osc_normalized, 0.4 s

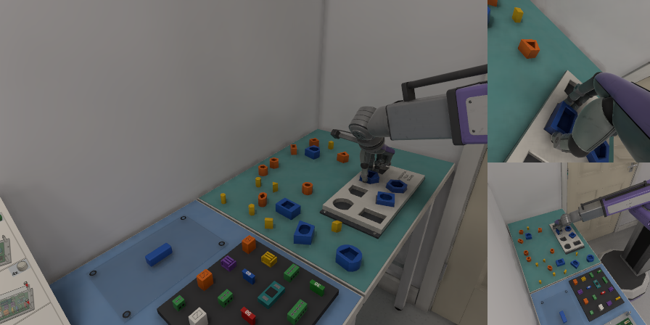R 582 -314 778, -2 0 -100, 4 -100 0, 42, tips 15 16 122, 23 73 123, 6 73 123, -8 29 64, -17 31 56. Base. Camera 278 510 1272, 63 -62 -47, -72 -69 -6

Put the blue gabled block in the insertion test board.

[0.001, -0.003, -0.013, 0.000, 0.000, 0.000, 0.41, -0.011, -0.085, 0.031, 0.010, 0.049, 0.011, -0.001, 0.046, 0.012, 0.000, 0.000, 0.000, 0.000, 0.000, 0.000, 0.000, 0.000, 0.000]
